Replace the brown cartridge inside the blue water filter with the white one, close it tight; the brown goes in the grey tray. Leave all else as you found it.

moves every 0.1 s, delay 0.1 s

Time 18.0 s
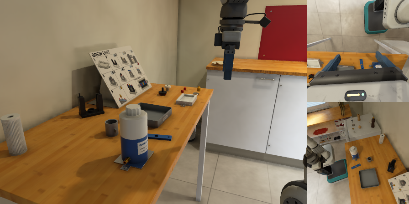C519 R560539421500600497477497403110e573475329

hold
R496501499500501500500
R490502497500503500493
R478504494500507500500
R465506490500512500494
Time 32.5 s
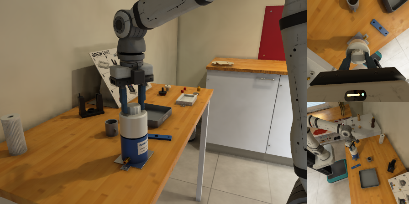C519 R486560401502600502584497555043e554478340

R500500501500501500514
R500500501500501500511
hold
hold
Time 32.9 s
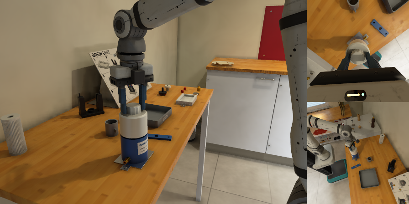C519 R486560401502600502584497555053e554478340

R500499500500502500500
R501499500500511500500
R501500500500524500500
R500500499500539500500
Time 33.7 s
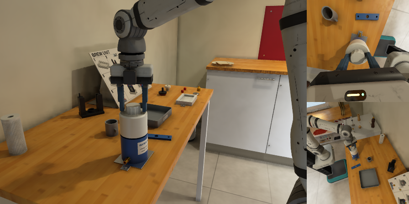C519 R487560402503600500599497485054e554478340

R500500500500557500500
R500500500499557500500
R500500500499556500500
R500500500500556500500
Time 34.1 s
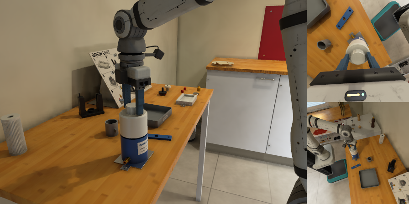C519 R488560402502600498555497417054e554478340

R500500500500557500500
R500499499500557500500
R500500500500557500500
R500500500500557500500
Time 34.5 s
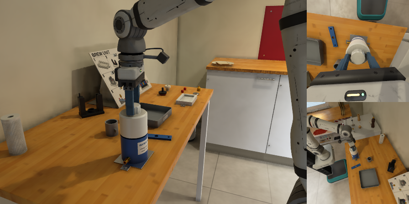C519 R489560400500600497476497403054e554478340

R500500500500557500500
R500499500500556500500
R500500500500556500500
R500500500500557500500
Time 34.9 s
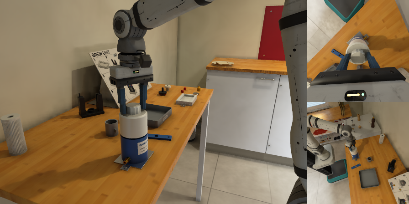C519 R488560399498600499412497452054e554478340

R500500500500557500500
R500500500500557500500
R500500500500556501500
R500499500500556501500
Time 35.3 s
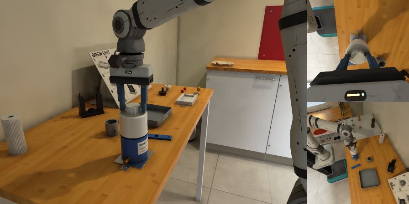C519 R487560398498600501405497532054e554478340

R500499500500557500500
R500500500500557500500
R500500500500555500500
R500500500500545500500
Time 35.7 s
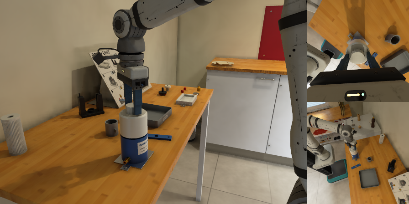C519 R485560399499600503459497591054e554478340

R500500500500533500500
R500500500500518500500
hold
hold
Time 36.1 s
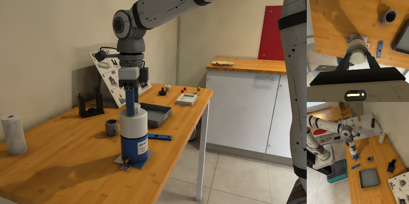C519 R485560400500600503508497600054e554478340

R500500500500500500460
R500500500500500500460
R500500500500500500460
R500500500500500500460
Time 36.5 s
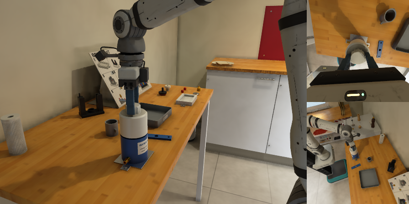C519 R485560400500600503509497600044e554478340

R500500500500498500490
R500500500500488500490
R500500500500476500490
R500500500500461500500
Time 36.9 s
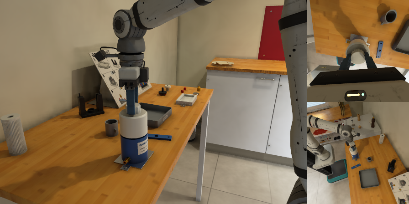C519 R485560400500600503502497600043e554478340

R500500500500450500500
R500500500500445500500
R500500500500443500500
R500500500500443500500
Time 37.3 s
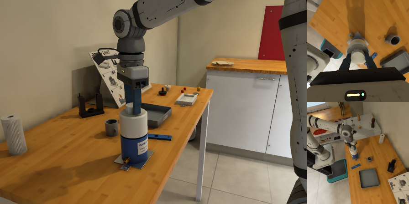C519 R486560399498600502440497580043e554478340

R500500501500443500500
R500500501500443500500
R501500500500443500500
R501500500500444500500
